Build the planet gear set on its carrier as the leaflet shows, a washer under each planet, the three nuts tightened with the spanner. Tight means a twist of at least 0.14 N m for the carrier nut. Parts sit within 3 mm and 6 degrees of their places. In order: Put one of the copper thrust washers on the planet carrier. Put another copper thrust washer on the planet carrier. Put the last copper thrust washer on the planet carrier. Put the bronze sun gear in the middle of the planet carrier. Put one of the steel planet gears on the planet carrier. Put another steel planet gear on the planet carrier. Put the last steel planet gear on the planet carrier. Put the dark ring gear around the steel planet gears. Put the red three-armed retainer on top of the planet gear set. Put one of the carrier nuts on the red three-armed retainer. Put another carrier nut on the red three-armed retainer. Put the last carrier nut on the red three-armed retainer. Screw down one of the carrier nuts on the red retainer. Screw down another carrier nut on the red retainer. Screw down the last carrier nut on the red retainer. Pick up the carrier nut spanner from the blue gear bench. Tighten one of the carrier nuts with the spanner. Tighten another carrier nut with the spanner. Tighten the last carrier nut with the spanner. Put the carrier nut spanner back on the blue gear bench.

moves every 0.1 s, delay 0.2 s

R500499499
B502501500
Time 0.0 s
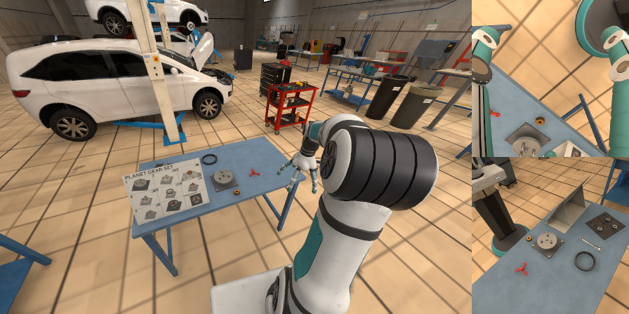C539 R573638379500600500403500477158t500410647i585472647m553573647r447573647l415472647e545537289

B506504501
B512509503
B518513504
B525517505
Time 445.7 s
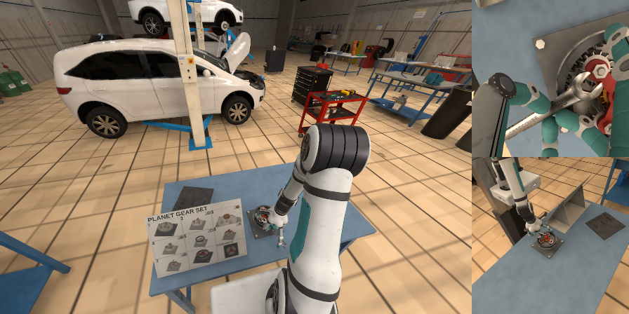C539 R545702352483598496581516556012t500486632i589471645m508511633r491511633l411471645e547547312

hold
R501499500500498500500
R501499501500496500500
R500499501
R499499500500499500500
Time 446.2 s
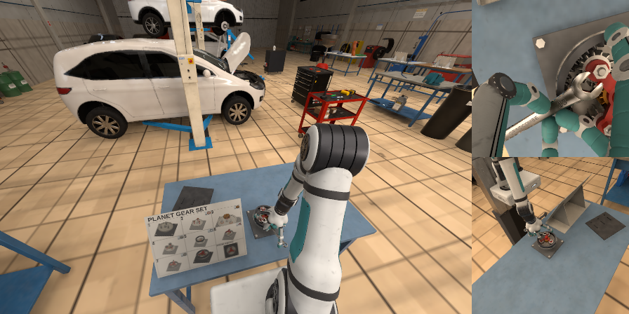C539 R545702352483598496580516558012t500486632i589471645m508511633r491511633l411471645e547547312

R501499501500498500500
R502499502500497500500
R502499502500495500500
R502499503500493500500
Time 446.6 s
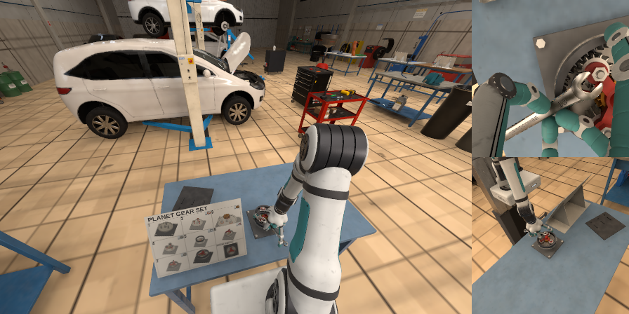C539 R545702353483598495577516561012t500486632i589471645m508511633r491511633l411471645e547548313

R503499503500491500500
R503499503500491500500
R502499502500494500500
R500499500500497500500
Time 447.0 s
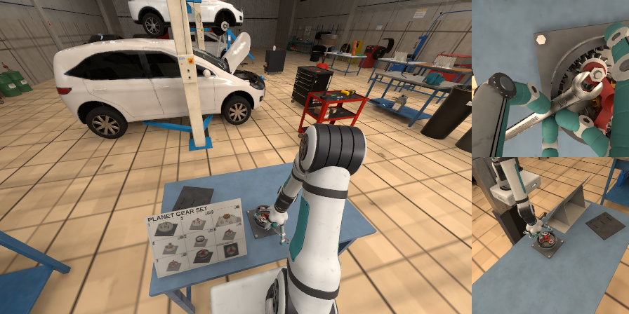C539 R545702354483598493571517568012t500486632i589471645m508511633r491511633l411471645e547548314

R499499499
R499499500
hold
R500499499
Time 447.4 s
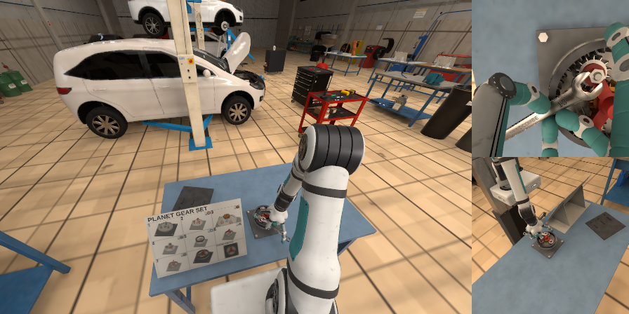C539 R546702355484598492567517572012t500486632i589471645m508511633r491511633l411471645e547549315

hold
hold
R498499500
R496499501500501500500
R496499501
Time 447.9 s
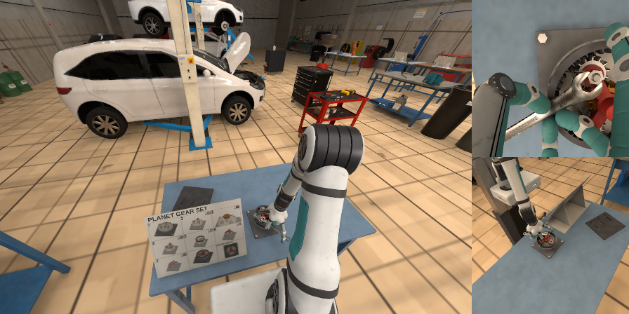C539 R545702355484598492567517572012t500486632i589471645m508511633r491511633l411471645e547549315

R496499500500502500500
R495499498500509500500
R495499495501515500500
R494499494501517500500
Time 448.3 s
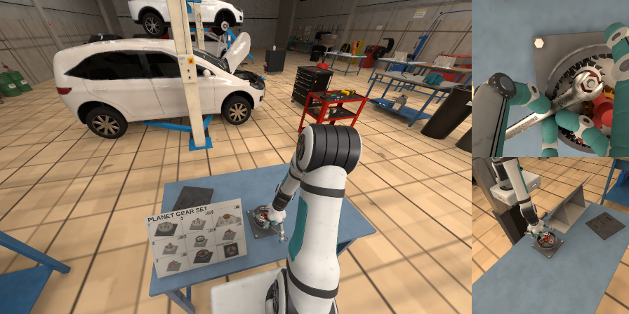C539 R543702356484598493572517568012t500486632i589471645m507512633r491512633l411471645e546549315

R493500494500516500500t500502499m497495496r504495496
R493500493499515500500t500496504i504499498m498497497r503498497l497499498
R493499494500515500500i507498497l494498497
R493499494500514500500i508498496r502497498l492497496
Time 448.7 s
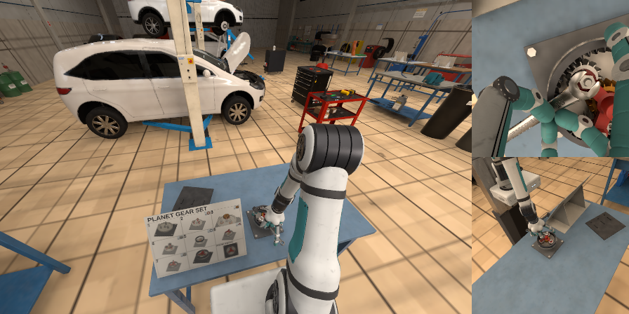C539 R541702354483598497584516551008t500492628i589471645m507511633r491511633l411471645e545548313

R493499494500513500500i506498497l493498496
R494499495500508500500i504499497r502495497l495498497
Ri503499498
Rm499495497
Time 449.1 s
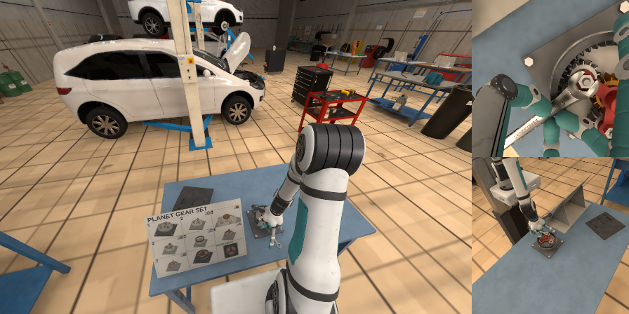C539 R539702353483599501593516533012t500489630i597468641m507513633r492514634l403469641e544547311

hold
hold
R499500498500496500500
R501499499500491500500i501500500
R502499500500489500500
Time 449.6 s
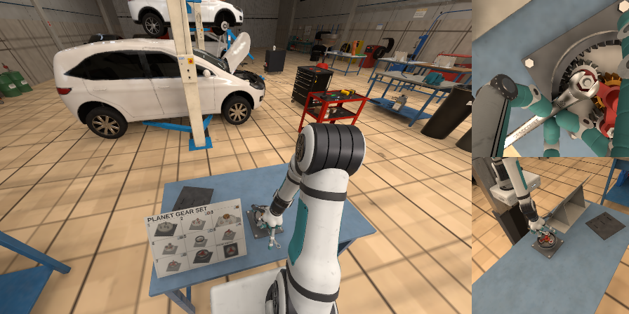C539 R539702353483599501593516533012t500489630i599468639m507513634r492514633l401468640e544547311

R502500500500490500500
R502500499
R503500497500498500500i501499499
R503499496
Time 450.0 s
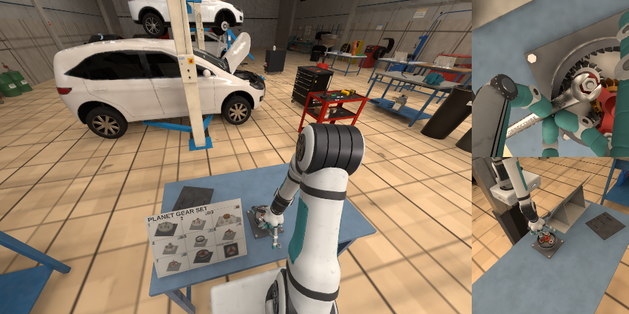C539 R540702354483599499587516546009t500489630i601468639m507511633r492511632l401468640e545547312

R503499496
Rt500501500i499500500
Ri498501501m497497497r501498499l502501501
Rt500502500i496502502m497496497r502497499l504501502
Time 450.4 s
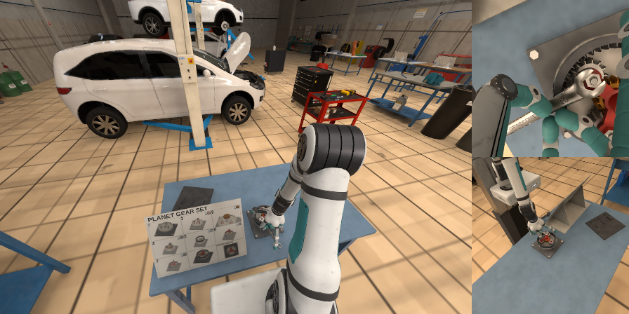C539 R541702353483599498587516547008t500489630i600467639m508510633r493510631l401468640e545547312

Rt500502499i494502504m497496496r502497498l505502503
Rt500502499i494502504m497495496r503497498l505502503
R501499500500497500500t500502499i494502503m496495496r503497498l505502503
R503499500500494500500l504501502
R503499499500495500500i497501502r502497498l503501502
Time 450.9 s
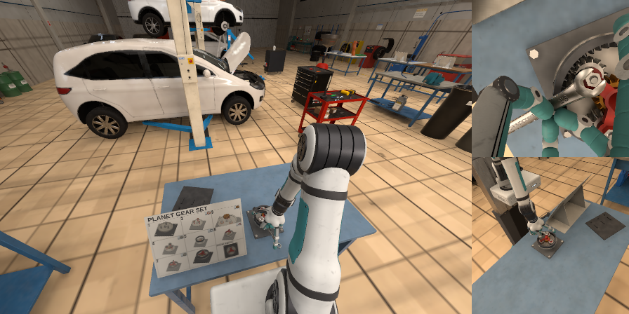C539 R541702353483599498587516547004t500492629i594469643m507509632r494509631l406470643e545547312

R503499497i498501501l502501501
R503499496l502501501
hold
R501499498
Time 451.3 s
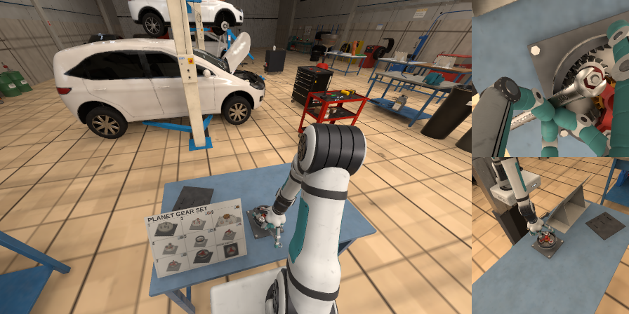C539 R543702353483599497584516552002t500493628i591471645m507508632r494507630l410470645e546547312

hold
hold
R503499497
R505499495
R506497494
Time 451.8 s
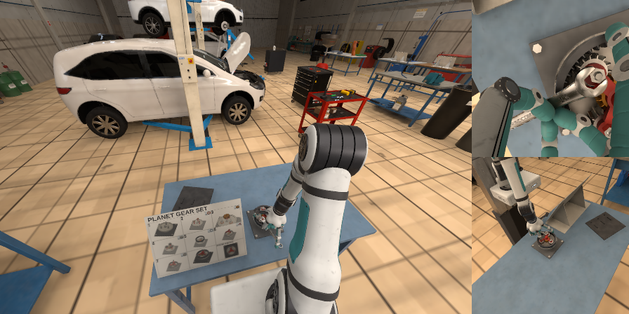C539 R543702352483599497584516552001t500493628i589471645m507507632r494507630l411470645e546547312

R506494494
R505488496t500501500
R506484499r503499499
R512487506500501500500m497498498
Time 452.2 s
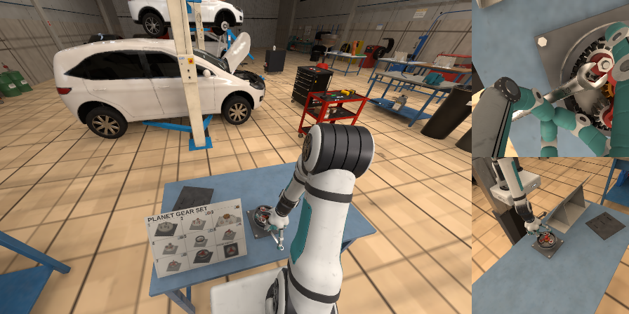C539 R546699350483599497584516552000t500493628i589471645m506506631r494506630l411471645e547545309

R519493514499503499500t500498504i523492484m498500502r501501503l476492484
R522497518499503499500t500501504m497498502r503499502
R523499519500503499500i518494487m496497502r503498502
R523502519500503498500r504498501
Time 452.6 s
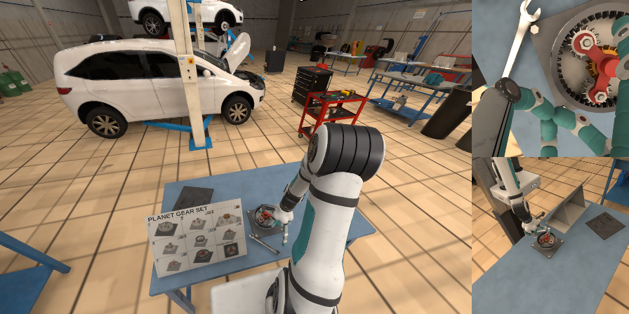C539 R553696355484599497586516549001t500492632i606466635m507506634r493506633l393465635e549545308

R523505519499502498500t500503498i501500499m496497496r504498497l499500499
R522508519499503498500t500505496i495502505m494494495r505496495l503501502
R521509519500503498500t500507495i494502505m493493494r506495494l506502505
R520510517500503498500i494502505m493494494l506502505
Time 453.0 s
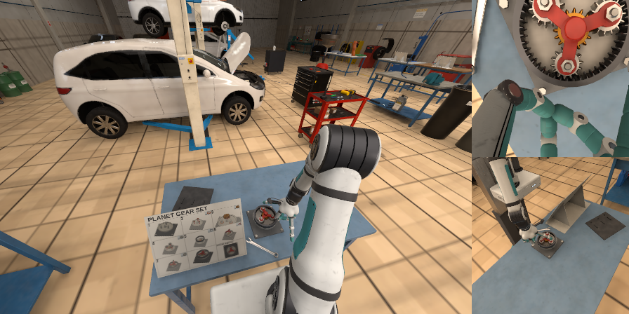C539 R561697363485599497588514546000t500493633i612464630m506505635r494505634l388464630e553548312

R520512516500503498500i494502505l506502505
R520514516500503498500t500506495i494502505l506502505
R520516516500503498500i494502504l506502504
R519517515500504498500i494502504l506502504
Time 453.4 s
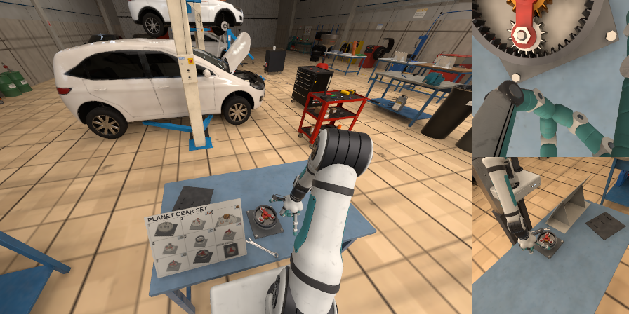C539 R570703371488599496590512542000t500494633i605466636m506505635r494505634l396466636e557554319

R518517515500504498500i495502503l506502504
R516518513i494502504l507502504
R512519510l505502503
R507516505i496501502
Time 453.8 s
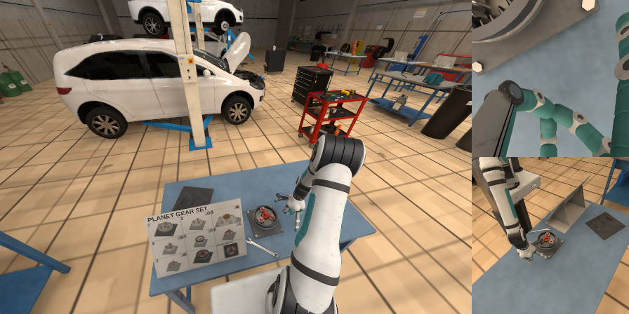C539 R579711378490599496592511537000t500494633i598469641m506505635r494505634l403468641e562563327

R502512500i499500501l503501501
R499509498i499500500
R499508498
R500504500t500501497i504499497m497499496r503500497l495498497
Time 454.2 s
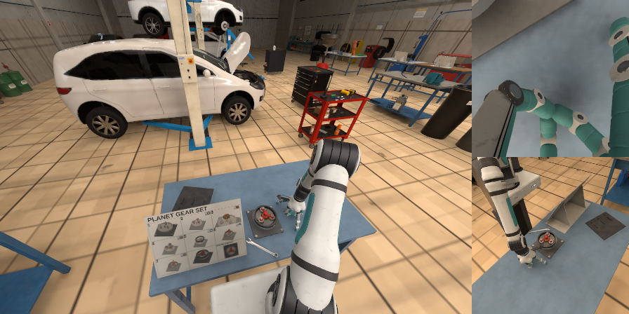C539 R581718380490599496592511537000t500494633i594470644m506505635r494505634l408470644e565569331

R500501499t500492499i512496492m503507498r498507498l489497494
Rt500486500i513496492m506512498r494512500l482495488
Rt500487501i512496491m506511499r494511500l487496491
Ri510497491l489496491
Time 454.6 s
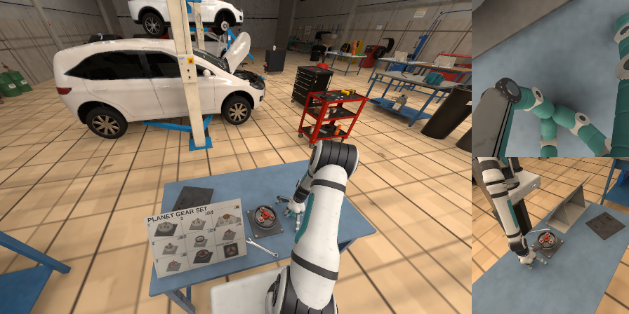C539 R581720380490599496592510537005t500490631i600468639m507508633r493508632l401468640e566571332

Ri504499496
Ri502499498
Ri502499498
hold
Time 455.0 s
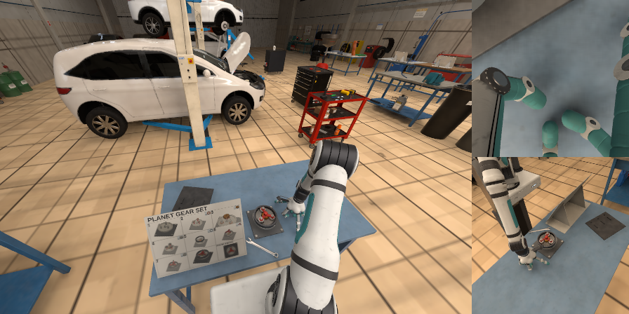C539 R581719380490599497592510537026t500479632i607465635m512517633r487517632l388463630e566570332

hold
hold
hold
R499499499
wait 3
R501490495
R502481489i506498494m499499500r501499500
R506480475i504499496
R510485464
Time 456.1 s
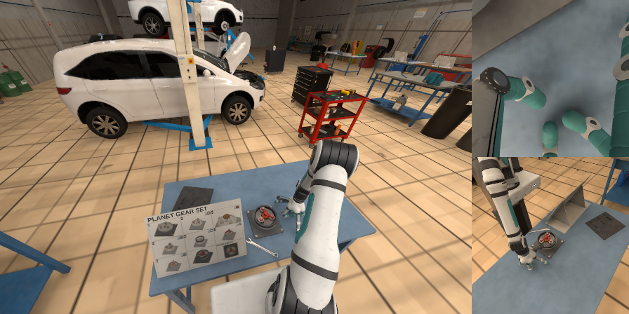C539 R581718379490599496592510537026t500479632i607465635m513517633r487517632l388463629e565569331

R510491464500494499500
R508495469501487498500t500501500i506498494
R507497473503479496500i504498496
R507498475504472495500
